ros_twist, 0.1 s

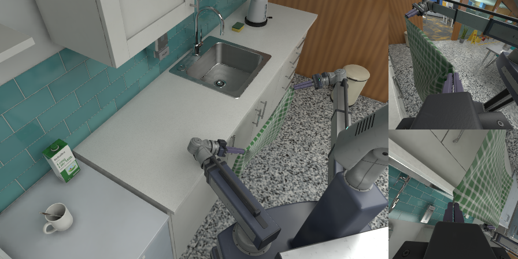R 813 -382 59, 23 90 -37, -92 8 -38, 2. L 437 83 57, -2 -92 -38, -94 -12 33, 2. Camera -328 482 1123, 66 -15 -74, -22 -98 0

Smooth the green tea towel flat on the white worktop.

right_twist: {linear: {x: 0.000, y: 0.000, z: 0.000}, angular: {x: 0.00, y: 0.00, z: 0.00}}
right_gripper: {position: 0.000}
left_twist: {linear: {x: -0.001, y: -0.001, z: -0.003}, angular: {x: 0.04, y: -0.01, z: 0.01}}
left_gripper: {position: 0.000}
